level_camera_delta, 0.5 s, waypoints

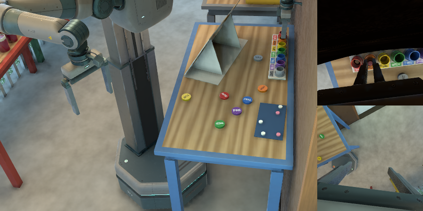R -322 897 1040, 0 100 0, -74 0 -68, 128. L 525 1290 1892, 0 100 0, -24 0 -97, 16. Base. Camera 1356, -8 67 74, 99 11 0

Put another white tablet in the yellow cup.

R500500500 L500506500500500500510 B500500500
